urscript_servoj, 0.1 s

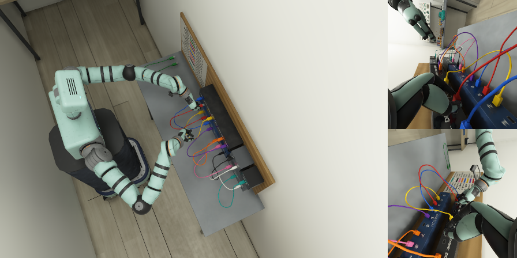R joints 40 80 -17 120 90 -64 -17, 518 -297 1130, 66 -26 -71, 37 93 0, 0, tips 13 32 105, 14 47 105, 5 36 63. L joints 84 9 -41 55 78 -66 -33, 632 -134 1090, 60 -5 -80, 3 100 -4, 3, tips 13 -29 104, 13 -51 106, 6 -38 52. Torso joints 283. Base. Camera 298 -740 2576, 16 31 -94, 91 -41 2
servoj([0.6906, 1.4007, -0.2957, 2.0890, 1.5632, -1.1114, -0.2993]) # right
rq_move(255) # right
set_thumb([0.013, 0.032, 0.105]) # right
set_index([0.014, 0.047, 0.105]) # right
set_middle([0.005, 0.036, 0.063]) # right
servoj([1.4681, 0.1552, -0.7198, 0.9635, 1.3680, -1.1442, -0.5793]) # left
rq_move(245) # left
set_thumb([0.013, -0.029, 0.104]) # left
set_index([0.013, -0.051, 0.106]) # left
set_middle([0.006, -0.038, 0.052]) # left
set_torso([0.283])
set_base([0.000, 0.000, 0.0000])

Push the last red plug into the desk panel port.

set_middle([0.006, 0.036, 0.062]) # right
servoj([1.4832, 0.1407, -0.7135, 0.9143, 1.3683, -1.1263, -0.6038]) # left
rq_move(255) # left
set_thumb([0.015, -0.040, 0.101]) # left
set_index([0.015, -0.039, 0.102]) # left
set_middle([0.006, -0.038, 0.053]) # left
